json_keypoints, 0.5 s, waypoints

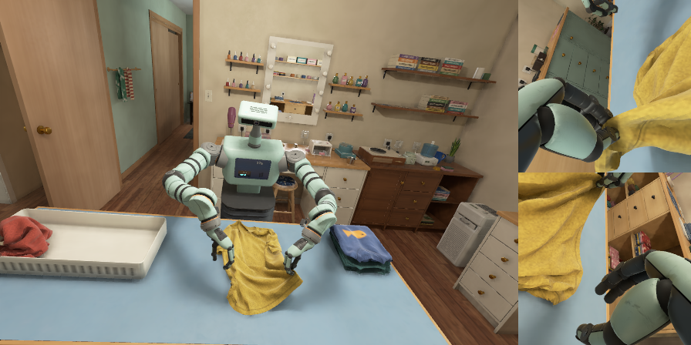R 699 -123 933, 14 -10 -99, 57 82 0, 35, tips 13 15 104, 18 63 106, 3 63 105. L 719 110 923, 20 -1 -98, -49 86 -11, 0, tips 15 -40 101, 19 -50 106, 4 -44 104. Base. Camera 1271 -110 1514, -91 12 -41, 8 99 11
{"right": {"points": [681.4, -111.6, 1051.6, 682.9, -145.7, 933.3, 714.4, -100.2, 933.5], "thumb": [12.8, 15.2, 104.3], "index": [17.9, 62.9, 105.5], "middle": [3.1, 63.4, 105.3]}, "left": {"points": [694.9, 111.1, 1040.0, 714.2, 119.0, 921.5, 724.0, 101.7, 923.6], "thumb": [14.9, -40.5, 100.8], "index": [18.6, -49.7, 105.6], "middle": [4.0, -44.2, 103.9]}, "base": [0.0, 0.0, 0.000]}

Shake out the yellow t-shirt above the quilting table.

{"right": {"points": [681.5, -111.5, 1051.6, 683.0, -145.6, 933.3, 714.4, -100.3, 933.5], "thumb": [13.0, 15.1, 104.3], "index": [17.9, 63.7, 105.1], "middle": [3.2, 63.6, 105.4]}, "left": {"points": [694.6, 110.3, 1050.8, 714.9, 118.3, 932.4, 724.7, 101.0, 934.6], "thumb": [18.3, -67.7, 82.0], "index": [15.7, -22.0, 90.3], "middle": [4.0, -34.0, 97.9]}}
